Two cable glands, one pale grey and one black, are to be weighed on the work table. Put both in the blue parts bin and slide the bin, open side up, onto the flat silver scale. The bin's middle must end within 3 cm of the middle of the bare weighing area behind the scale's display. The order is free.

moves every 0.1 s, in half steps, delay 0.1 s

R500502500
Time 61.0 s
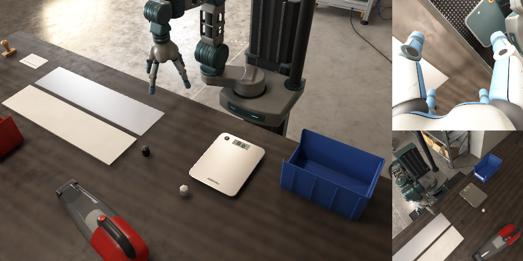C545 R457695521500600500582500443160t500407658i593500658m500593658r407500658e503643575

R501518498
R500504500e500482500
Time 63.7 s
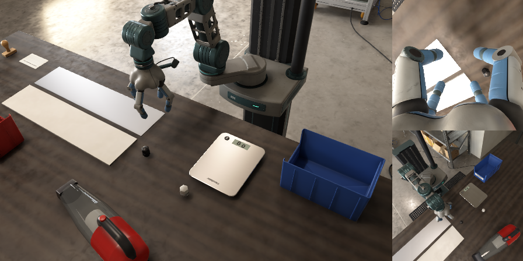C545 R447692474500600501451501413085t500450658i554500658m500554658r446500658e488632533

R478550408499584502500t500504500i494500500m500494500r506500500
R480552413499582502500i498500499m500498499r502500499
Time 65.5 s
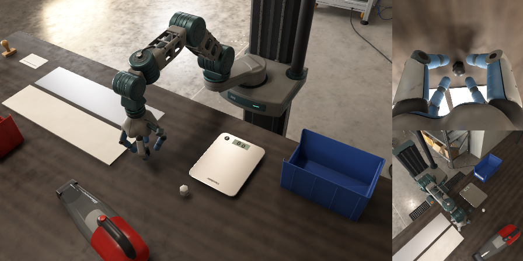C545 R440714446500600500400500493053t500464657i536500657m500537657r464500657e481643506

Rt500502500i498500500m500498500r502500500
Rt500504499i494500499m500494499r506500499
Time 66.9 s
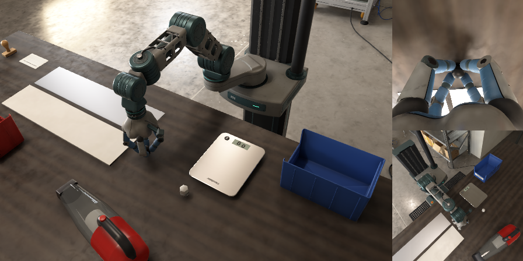C545 R440714447500600500400500493021t500481657i520500657m500521657r480500657e481643506

R503480500
R504462498
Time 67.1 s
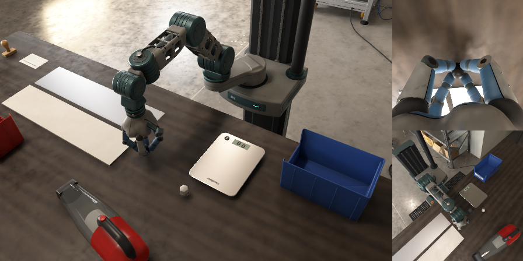C545 R440712447500600500400500493021t500481657i520500657m500521657r480500657e481643506

R510456497
R517460495
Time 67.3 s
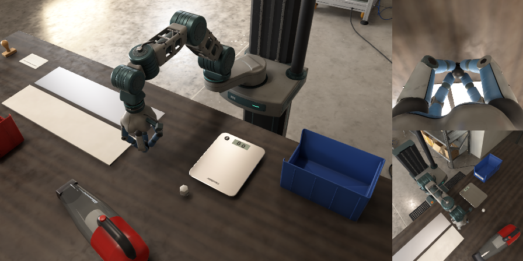C545 R441706446500600500400500493021t500481657i520500657m500521657r480500657e481642506

R515476497
R511494499
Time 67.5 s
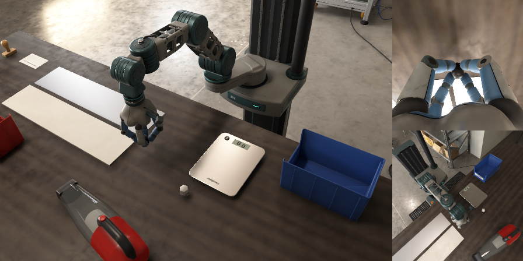C545 R442699446500600500400500493021t500481657i520500657m500521657r480500657e483642506

R504510501
R500516500
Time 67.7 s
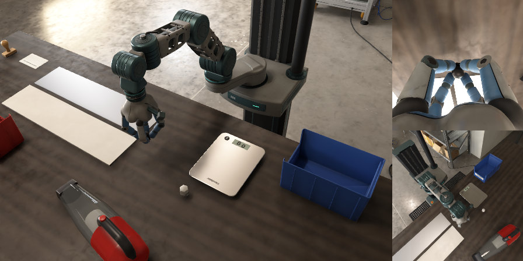C545 R444696446500600500400500493021t500481657i520500657m500521657r480500657e483641505

R500520500
hold
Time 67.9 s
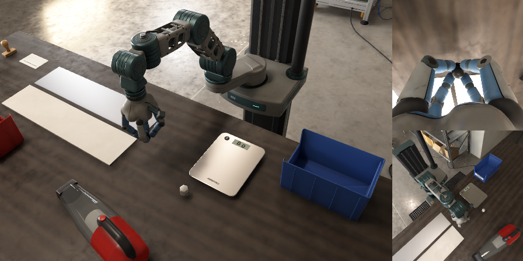C545 R444696446500600500400500493021t500481657i520500657m500521657r480500657e484641505

R503522500
R511518499
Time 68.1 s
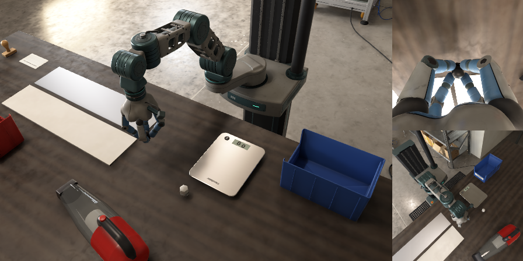C545 R444696446500600500400500493021t500481657i520500657m500521657r480500657e484641505

R522516495499500502500
R546512488499498502500
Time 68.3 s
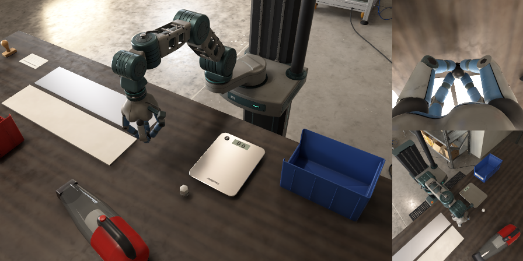C545 R444696445500600500400500493021t500481657i520500657m500521657r480500657e484641505

R567508484499498502500
R586504479498498503500
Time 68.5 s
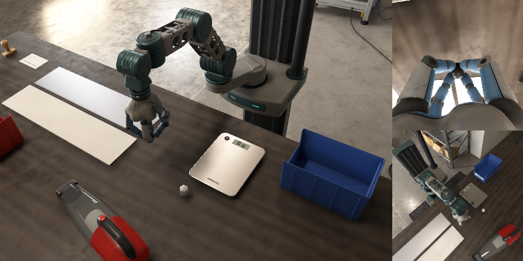C545 R449695444500600500400500493021t500481657i520500657m500521657r480500657e487640506

R598502476496498502500
R602502474496496502500
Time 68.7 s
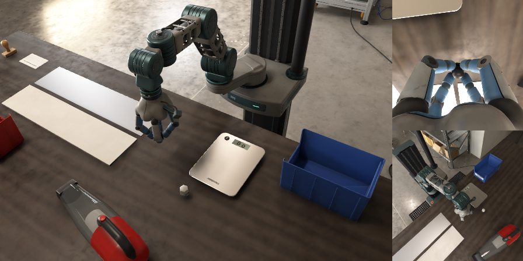C545 R457693442499600499400499492021t500481657i520500657m500521657r480500657e492637506

R601502476
R602500474497498500500
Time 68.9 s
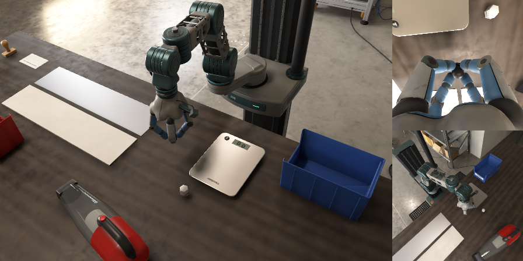C545 R469691439498600497400498491021t500481657i520500657m500521657r480500657e498635508

R604500473497498500500
R604500476496496499500
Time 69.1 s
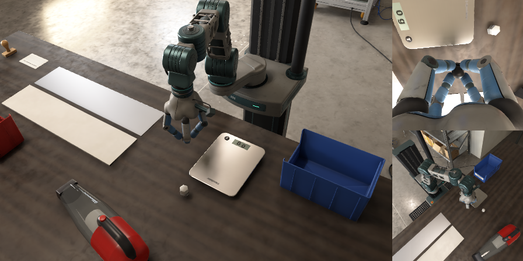C545 R479689436498600496401497490021t500481657i520500657m500521657r480500657e503634508

R601502476496496499500
R601500476496496499500
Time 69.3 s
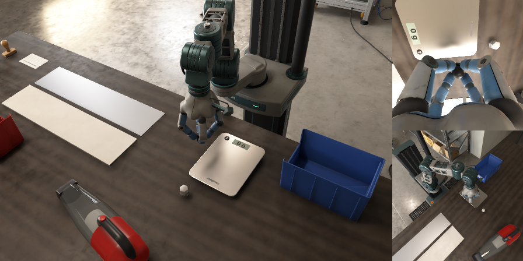C545 R491687433498600494401497489021t500481657i520500657m500521657r480500657e507633507

R602500474
R602500474496498499500
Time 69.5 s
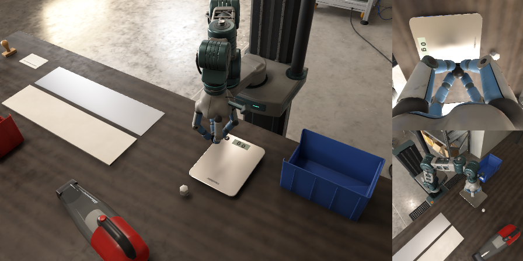C545 R502685431498600493401497488021t500481657i520500657m500521657r480500657e512632506

R602502474496496499500
R601504476496496499500e574498475
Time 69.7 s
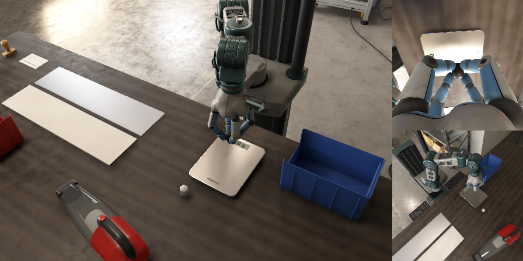C545 R513683428498600491401497487021t500481657i520500657m500521657r480500657e518632504

R602506474496498499500e584500472
R605510474496498499500e578502476
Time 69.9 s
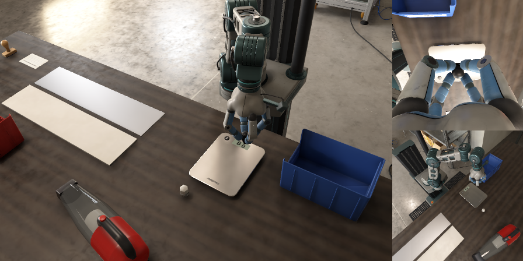C545 R523681425499599490401498486021t500481657i520500657m500521657r480500657e525632502

R601514476496496499500e576502479
R600516477496496499500e573504479
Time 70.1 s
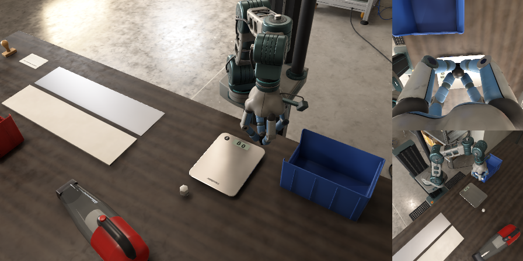C545 R535679422500599488401498485021t500481657i520500657m500521657r480500657e533632499

R601516476497498498500e573506479
R602518474497498498500e570510479
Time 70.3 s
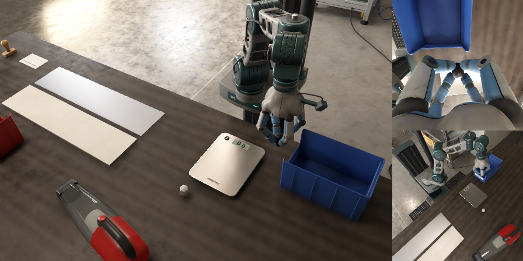C545 R546679419501599487401498484021t500481657i520500657m500521657r480500657e541632497

R601520476495496496500t500507497i484500492m500485492e566512478
R589520479e559512481
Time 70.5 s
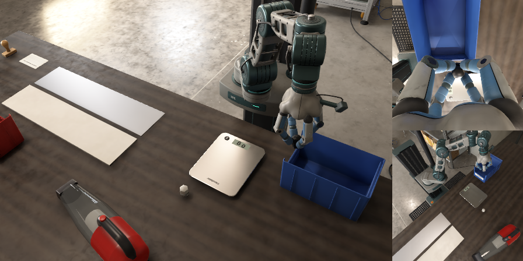C545 R557679416502599486401499483021t500481657i520500657m500521657r480500657e549633494

R571512485495498496500e556510488
R552508493e541506494
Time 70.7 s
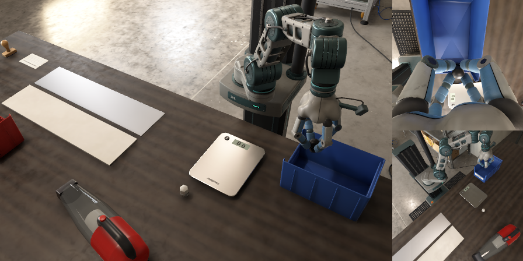C545 R568680413503599485402500482021t500481657i520500657m500521657r480500657e555635491

R530508498e526504500
R507510501
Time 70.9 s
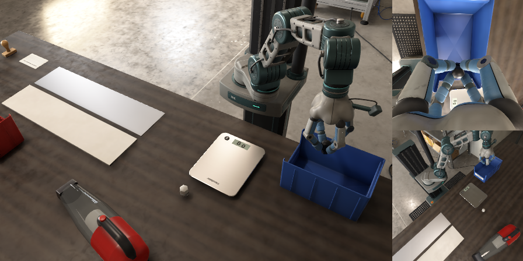C545 R575680412503599484402500481021t500481657i520500657m500521657r480500657e560636490

hold
R496508505
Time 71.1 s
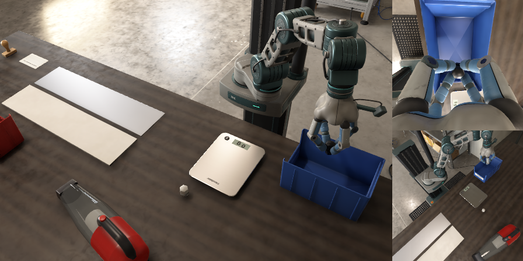C545 R576680411503599484402500482021t500481657i520500657m500521657r480500657e561637490

hold
hold
hold
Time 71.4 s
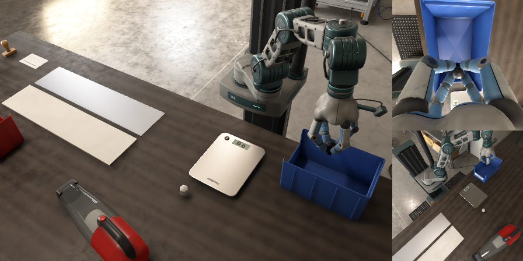C545 R576680411503599483402500482021t500481657i520500657m500521657r480500657e561637490

hold
R498520499
R502532494502500497500
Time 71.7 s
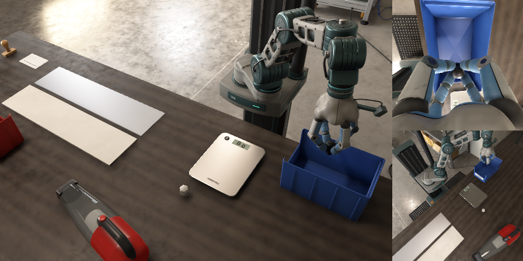C545 R576680411503599483402500482021t500481657i520500657m500521657r480500657e561637490

R506554487507500495500
R509576482511500493500
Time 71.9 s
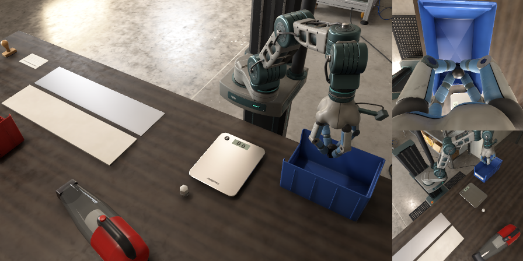C545 R577683410504599485402501482021t500481657i520500657m500521657r480500657e561638488

R512596484515500497500
R516606493518498499500
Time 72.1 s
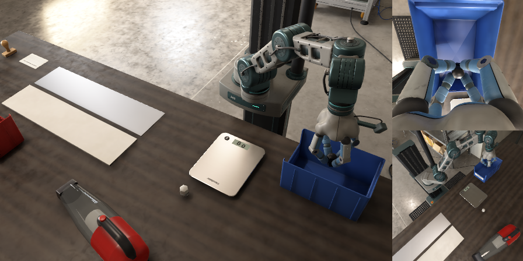C545 R578691407506599489402504482021t500481657i520500657m500521657r480500657e559644480

R511598499516498500500
R502580501512500502500
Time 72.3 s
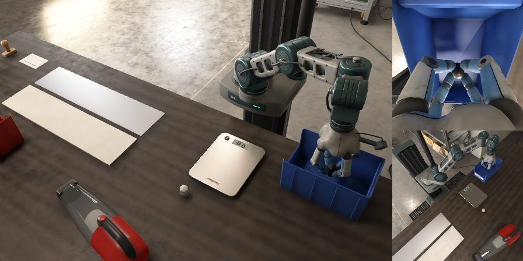C545 R581702407506600496402505481021t500481657i520500657m500521657r480500657e561652474

R496556505507500501500
R501538506
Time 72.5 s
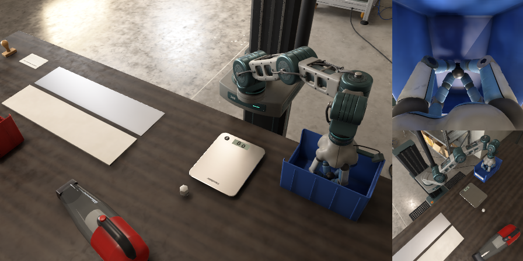C545 R580710406505600500402505482021t500481657i520500657m500521657r480500657e562658470

R499522504
hold
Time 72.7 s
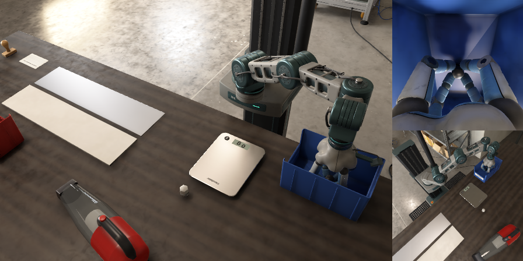C545 R581713406505600501402505482021t500481657i520500657m500521657r480500657e562662469

R496502505500500500500
R499502504
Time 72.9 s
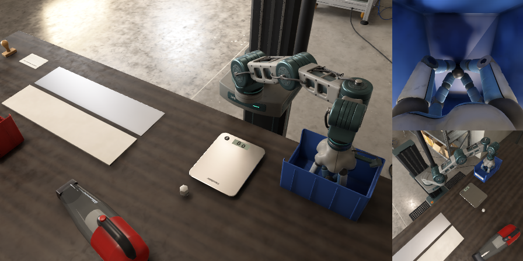C545 R580713406505600501402505482021t500481657i520500657m500521657r480500657e562662469

hold
hold
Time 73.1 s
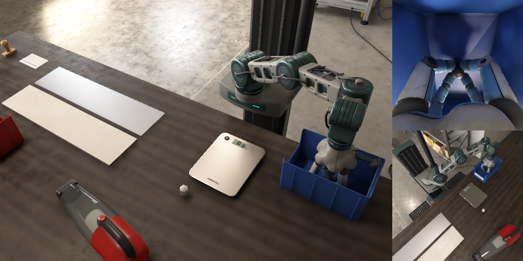C545 R581713407505600501402505482021t500481657i520500657m500521657r480500657e562662469

hold
R496504505
R495506506
hold
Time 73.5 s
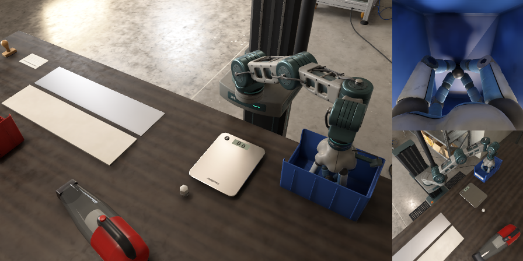C545 R581713407505600501402505482021t500481657i520500657m500521657r480500657e562662469

hold
hold
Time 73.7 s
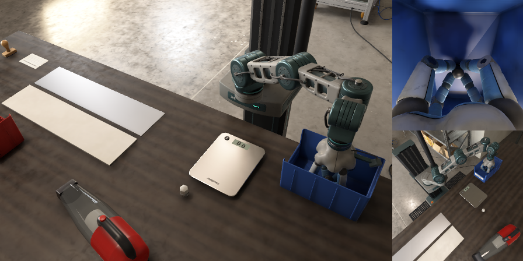C545 R580713407505600501402505482021t500481657i520500657m500521657r480500657e562662469

Rt500505498i488500494m500489495r510500495
Rt500501500i497500499m500497499r503500499
Rt500499500i501500500m500501500r499500500
Rt500497500i503500500m500503500r497500500
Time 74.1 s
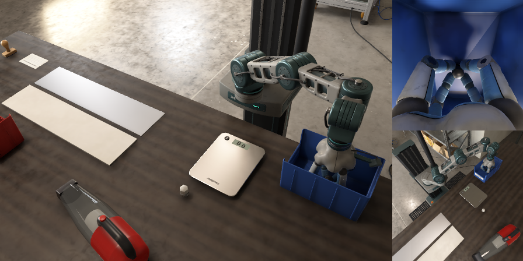C545 R580713407505600501402505482023t500480657i521500658m500522657r479500657e562662469

Rt500494500i506500500m500505500r494500500
Rt500486500i513500500m500513500r487500500
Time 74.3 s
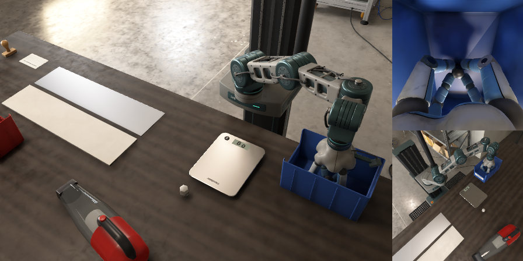C545 R580713407505600501402505482026t500479657i523500658m500524657r478500657e562662469

Rt500489500i511500500m500510500r489500500
Ri507500500m500506500
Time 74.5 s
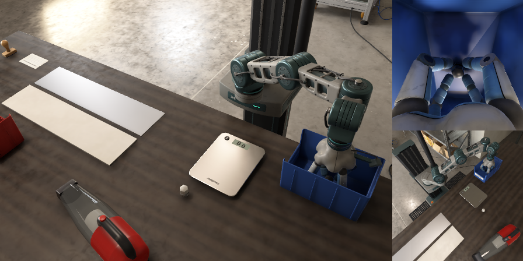C545 R580713407505600501402505482040t500471657i529500658m500530657r471500657e562662469

hold
hold
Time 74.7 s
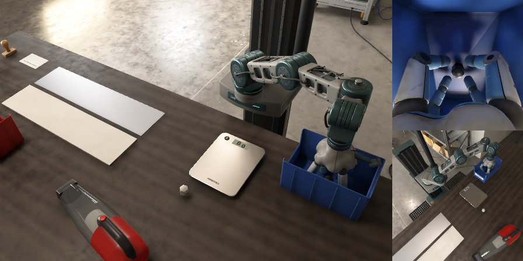C545 R580713407505600501402505482048t500467657i534500658m500534657r466500657e562662469

R496502505
R496492505
R495478506497500500500
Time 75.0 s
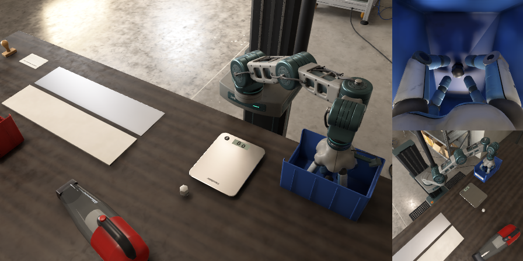C545 R580713407505600501402505482048t500467657i534500658m500533657r466500657e562662469

R494454508492500501500
R493432509487500500500
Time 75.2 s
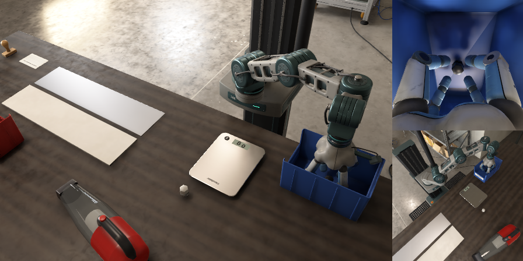C545 R580709407505600500402505482048t500467657i534500658m500533657r466500657e561660470

R490412512483502499500
R486404514480500499500
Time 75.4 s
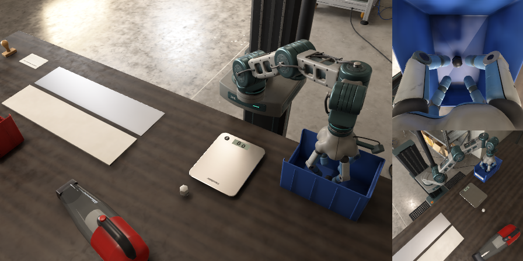C545 R579701407505600494402504482048t500467657i534500658m500533657r466500657e561654473

R472408513479500501500
R454424512482500501500
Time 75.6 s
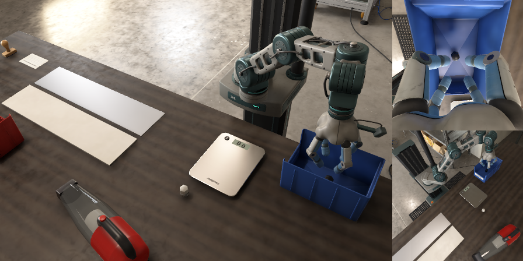C545 R578689408505599487402502481048t500467657i534500658m500533657r466500657e559646479

R428452509490498503500
R405478506496494505500
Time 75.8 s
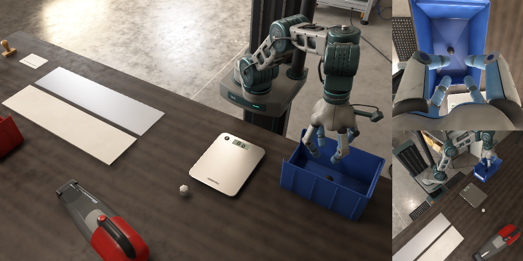C545 R572681408505598481402501481048t500467657i534500658m500533657r466500657e557640485

R394500505501494506500
R388512503501494506500
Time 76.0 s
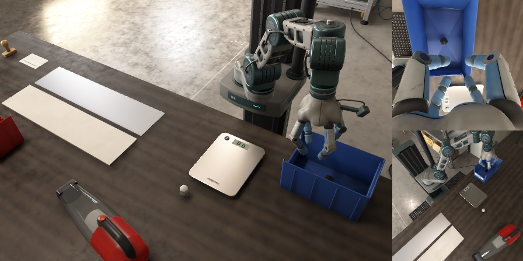C545 R562678408503598480402499479048t500467657i534500658m500533657r466500657e554637488

R386520501502494504500
R388524503502494504500t500492500i508500499m500508500r493500500
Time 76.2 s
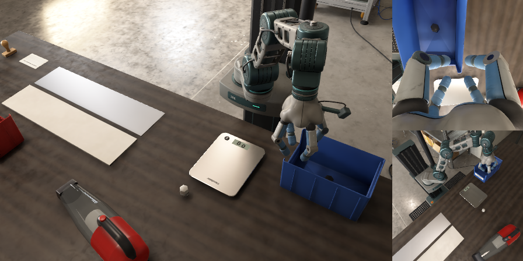C545 R550678408501598481403496477048t500467657i534500658m500533657r466500657e549636488

R389530504502496504500t500491500i509500499m500509500r491500500
R392532503502496504500i508500500
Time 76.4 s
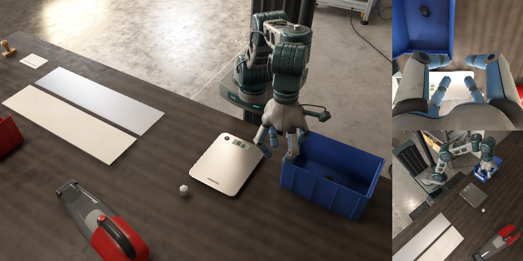C545 R539680408500598482403495475054t500463657i537500657m500536657r463500657e542636488

R392536503503494502500r496500500
R392540503503494502500
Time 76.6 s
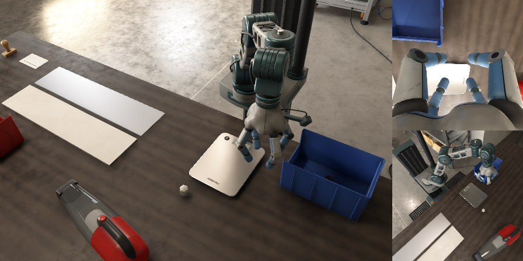C545 R527682408498599484404494473064t500458657i542500657m500541657r458500657e535637487

R396552499503494502500
R397556497503496502500
